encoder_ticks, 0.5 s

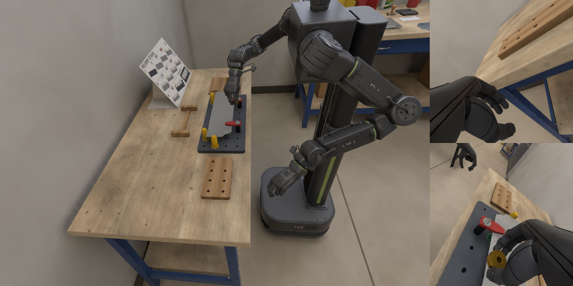R joints 43 36 -64 127 54 -70 5, 362 -1 973, 0 0 -100, 30 95 0, 22, tips 13 20 104, 20 55 106, 6 55 105, -9 35 47, -19 36 43. L joints -61 8 31 130 14 -31 23, 193 423 848, 14 9 -99, -85 -50 -17, 22, tips 13 -22 104, 20 -57 105, 5 -57 105, -8 -34 55, -18 -33 50. Torso joints 808. Base. Camera 278 945 1593, 16 -72 -68, -99 -12 -11
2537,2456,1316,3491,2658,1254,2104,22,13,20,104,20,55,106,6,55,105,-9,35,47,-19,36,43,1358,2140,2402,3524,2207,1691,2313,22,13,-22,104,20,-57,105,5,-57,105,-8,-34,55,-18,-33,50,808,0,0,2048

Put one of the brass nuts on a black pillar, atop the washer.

2629,2263,1185,3339,2676,1294,2058,7,14,33,101,19,48,104,5,48,103,-9,35,47,-18,36,43,1357,2140,2402,3525,2207,1692,2313,22,13,-22,105,20,-56,105,5,-57,106,-9,-34,55,-18,-33,49,808,0,0,2048
